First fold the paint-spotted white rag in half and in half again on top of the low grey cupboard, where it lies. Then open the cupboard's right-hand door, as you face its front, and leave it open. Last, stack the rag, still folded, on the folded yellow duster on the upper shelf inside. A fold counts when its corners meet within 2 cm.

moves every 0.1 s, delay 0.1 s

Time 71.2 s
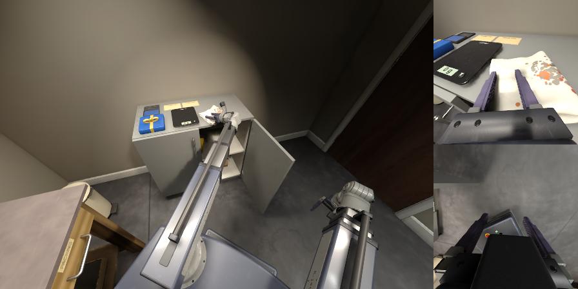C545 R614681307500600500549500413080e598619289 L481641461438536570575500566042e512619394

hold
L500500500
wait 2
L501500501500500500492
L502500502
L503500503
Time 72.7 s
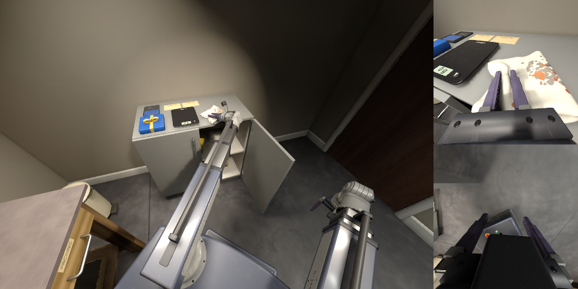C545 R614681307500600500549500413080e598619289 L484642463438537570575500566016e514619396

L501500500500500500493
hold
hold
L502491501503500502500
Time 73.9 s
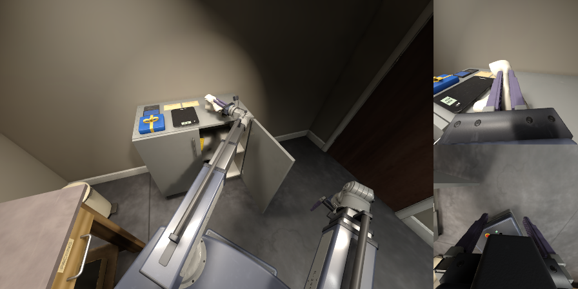C545 R614681307500600500549500413080e598619289 L494614468434492575575500566012e524619398

L538469478510500509500
L534483466
L526495456
L517503449499500499500
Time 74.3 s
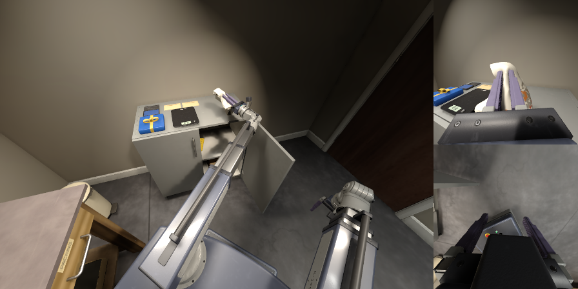C545 R614681307500600500549500413080e598619289 L509604455436476573575500566013e536619388

L511507446497500497500
L506511447496500496500
L503513448495500496500
L501514452495500495500
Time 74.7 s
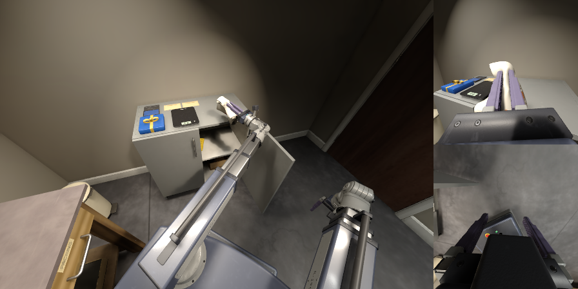C545 R614681307500600500549500413080e598619289 L512607436435482574575500566013e538619372

L500513458495500495500
L500512466495500496500
L499510474496500497500
L499506485
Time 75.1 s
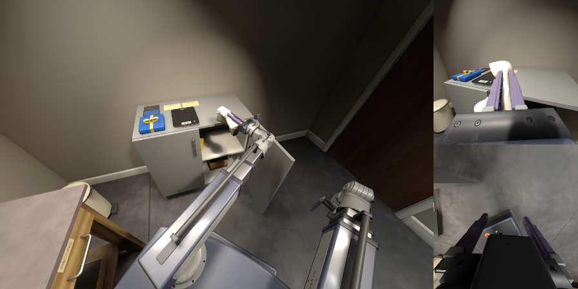C545 R614681307500600500549500413080e598619289 L512613420435490575575500566013e537619355

L499503494499499499500
hold
hold
L500499500
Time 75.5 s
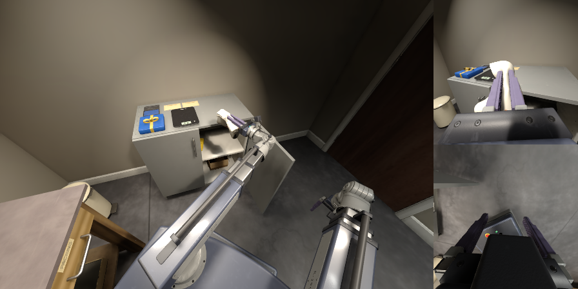C545 R614681307500600500549500413080e598619289 L512614417434493575575500566013e537619352

hold
hold
hold
hold
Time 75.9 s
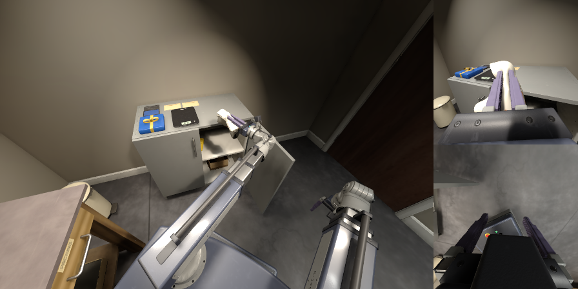C545 R614681307500600500549500413080e598619289 L512614417434492575575500566013e537619352

hold
hold
hold
hold
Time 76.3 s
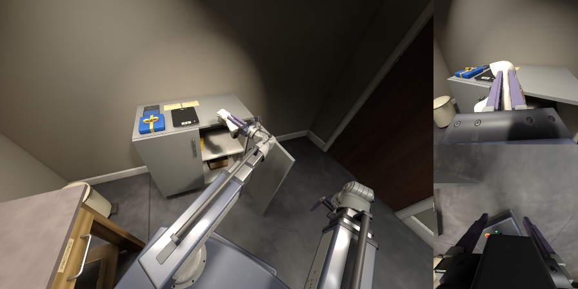C545 R614681307500600500549500413080e598619289 L512614417434492575575500566013e537619352

hold
hold
hold
R500500500 L500500500
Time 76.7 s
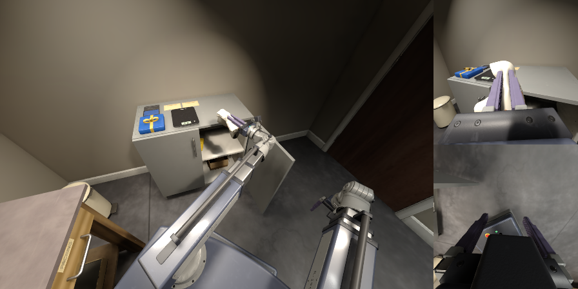C545 R614681307500600500549500413080e598619289 L512614417434492575575500566013e537619352

R500503500 L500503500
R500508500e500508500 L500508500e499508500
R500513500e500514500 L500513500e499514499
R500517500e500518500 L500518500e499518499
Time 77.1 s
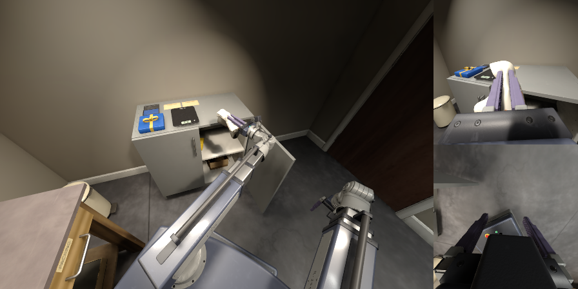C544 R614679314500600500550500413080e598616296 L512611423433492574574500567013e537616358

R500521500e500521500 L500522500e499521499
R499525500e500523500 L499525500e499523499
R499529500e500524500 L499529500e499524499
R500530500e500524500 L499529500e499524499
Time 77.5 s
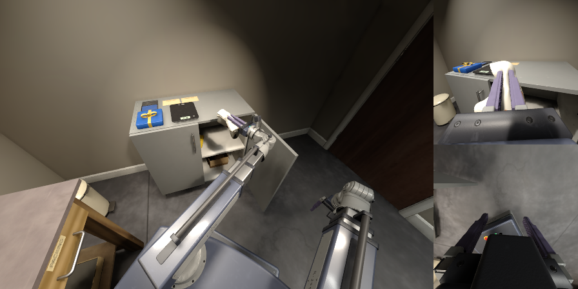C544 R621681309500600500550500413080e604618291 L518614419433493574574500567013e543618353

R500529500e500524500 L500527500e500524499
R500530500e500524500 L500526500e500524499
R500529500e500523500 L500525500e500523499
R500530500e500524500 L500527500e499524499
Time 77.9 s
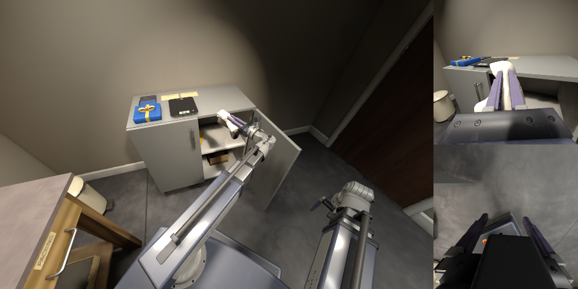C544 R619676309500600500549500413080e603612291 L517610419434494575575500567013e542612354

R500530499e500523500 L500526500e499523499
R500530499e500524500 L500526500e499524499
R500530500e500523500 L500526500e499523499
R500530500e500524500 L500526500e499524499
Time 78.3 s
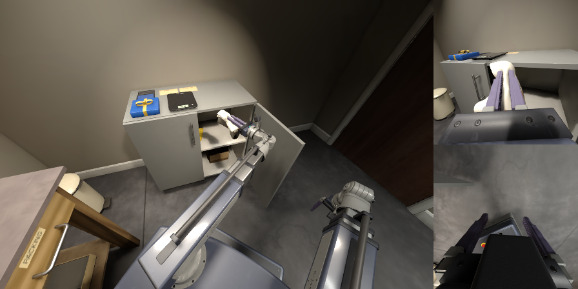C545 R621680309500600500550500414080e605617290 L518614418433494574574500567013e544617352

R499530500e500523500 L499525500e499523499
R499530500e500524500 L499525499e499524499
R500530500e500524500 L500525500e499524499
R500529500e500523500 L500525500e500523499
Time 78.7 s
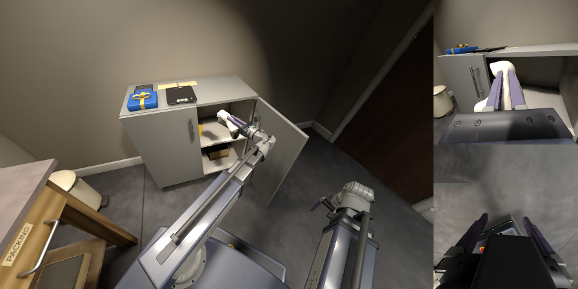C545 R619682305500600500549500413080e603618287 L517615416434494575575500566013e542618350

R500529500e500524500 L500525500e500524500
R500530500e500524500 L499526500e499524499
R500529500e500523500 L500526500e499523499
R500529500e500523500 L500525500e499523499
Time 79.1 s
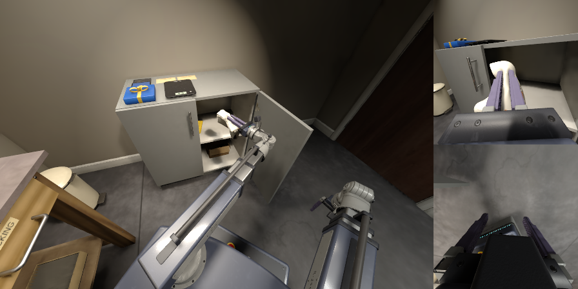C544 R618683308500600500549500413080e601620290 L515617418434494575575500566013e540620353

R500529500e500524500 L500525500e500524499
R500529500e500523500 L500526500e499523499
R500529500e500524500 L500526500e499524499
R500528500e500523500 L500524500e499523499
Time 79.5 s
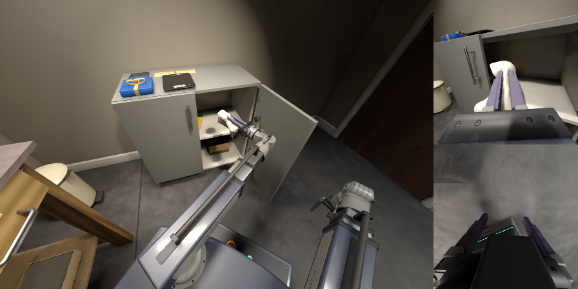C544 R622678312500600500551500414080e606614293 L518612420432494573573500568013e544614355

R500525500e500524500 L500521500e499524499
R499520500e500521500 L499516500e499521499
R499513500e500514500 L499511500e499514499
R500506500e500507500 L500506500e499507499
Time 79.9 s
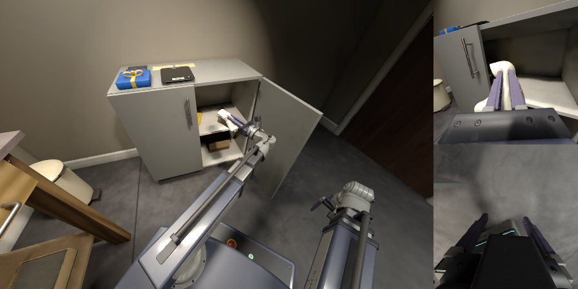C545 R623680307500600500551500414080e607617288 L520613415433492574574500568013e546617350

hold
hold
hold
hold
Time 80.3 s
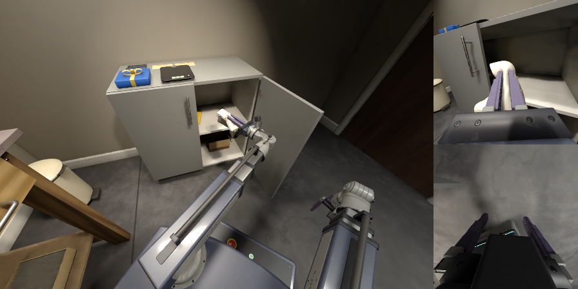C544 R619679309500600500550500413080e602616291 L516612419433492574574500567013e541616353

L494499508500499500500
L488499518500497500500
L483498529500495500500
L480498536501493500500
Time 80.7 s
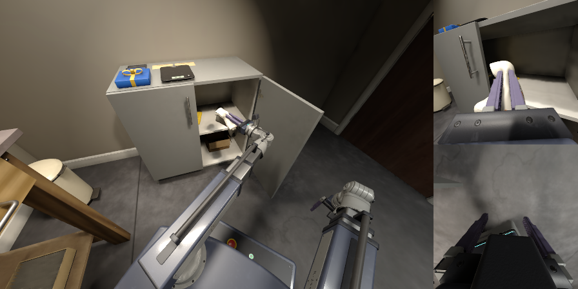C544 R619679309500600500550500413080e602616291 L513612423431492572572500569013e540616357

L477498542501492500500
L476499544501492499500
L475499545501492499500
L475499546502492498500
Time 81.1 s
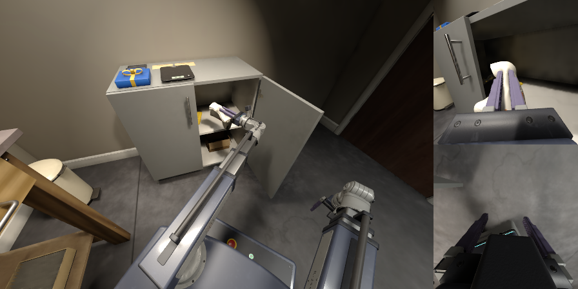C544 R619679309500600500550500413080e602616291 L504611440424492564565499576013e538616376

L474499545502491498500
L472499543502491498500
L469499542502492499500
L467499540502492499500
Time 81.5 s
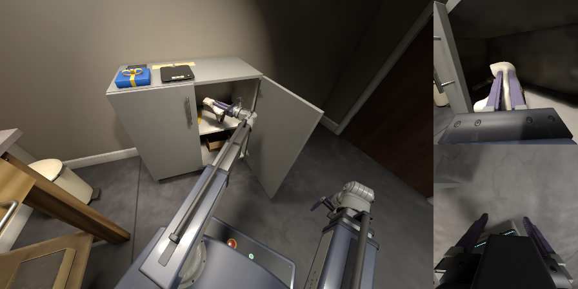C544 R619679309500600500550500413080e602616291 L492612458417492555555496583013e535616399

L466500539502492498500
L466501538501492498500
L464502538501492498500
L463502537501492498500
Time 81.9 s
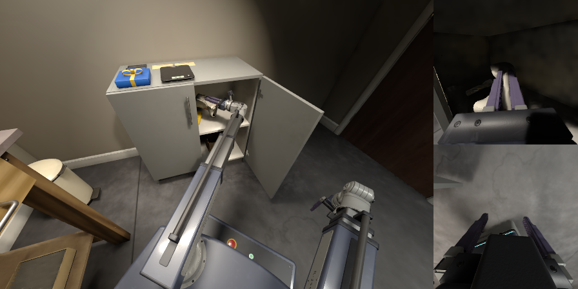C544 R619679309500600500550500413080e602616291 L479612474411493545546493589012e527616420

L462503536501492497500
L463504534500493497500
L465504530500494497500
L468503526500494498500
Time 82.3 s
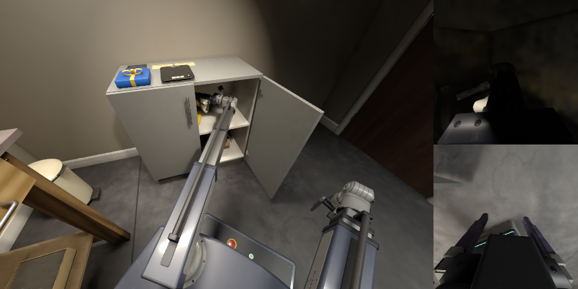C544 R619679309500600500550500413080e602616291 L463614489407496536536491593012e517616440

L473502520500495498500
L478502516500496498500
L487500508
hold
